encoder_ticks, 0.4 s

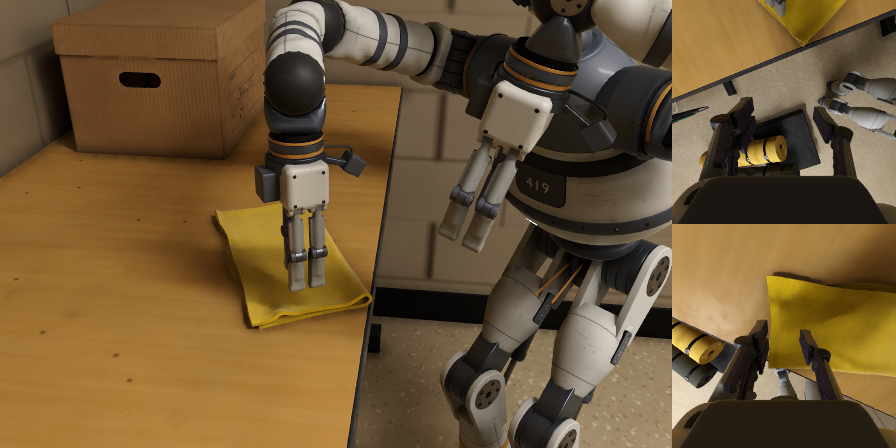R joints 135 12 74 71 -68 -85 70, 503 -44 66, 1 1 -100, -26 -97 -1, 41. L joints 146 48 89 104 -63 -90 -5, 413 152 190, 11 -24 -97, -91 -42 0, 75. Torso joints 356. Camera 901 547 494, -54 -70 -46, -79 61 0
3582,2180,2889,2852,1270,1083,2850,41,3707,2589,3065,3235,1332,1020,1995,75,356

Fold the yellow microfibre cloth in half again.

3590,2174,2879,2860,1281,1083,2914,41,3707,2589,3065,3235,1331,1020,1995,75,356
